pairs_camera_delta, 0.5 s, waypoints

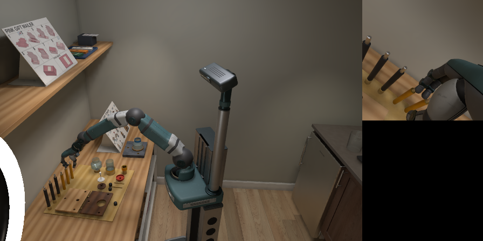R -675 275 1625, -4 88 47, -98 -12 13, 32, tips 15 23 124, 24 70 125, 6 70 125. Base. Camera 1252, 4 -88 -47

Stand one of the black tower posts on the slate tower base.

position x=-96 y=+78 z=-127 rotation rx=+0.3 ry=-10.6 rz=-5.3 grip=+1 thumb thumb_x=+0 thumb_y=-1 thumb_z=+0 index index_x=+0 index_y=+0 index_z=+0 middle middle_x=+0 middle_y=+0 middle_z=+0
